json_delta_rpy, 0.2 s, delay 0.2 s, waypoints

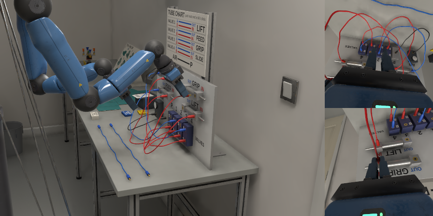R 638 -145 312, 57 0 -82, 0 100 -1, 11. L 475 35 216, 58 0 -81, 0 100 0, 19. Base. Camera 29 -1515 734, 34 89 -31, 94 -35 2

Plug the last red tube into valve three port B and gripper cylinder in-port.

{"right": {"position": {"x": 11.3, "y": -0.1, "z": -4.5}, "rotation": {"roll": 0.0, "pitch": -0.1, "yaw": 0.0}, "grip": 0.00}, "left": {"position": {"x": -2.9, "y": 0.2, "z": 0.0}, "rotation": {"roll": 0.1, "pitch": 0.1, "yaw": 0.1}}, "base": {"forward": -0.5, "left": 0.0, "turn_left": 0.0}}
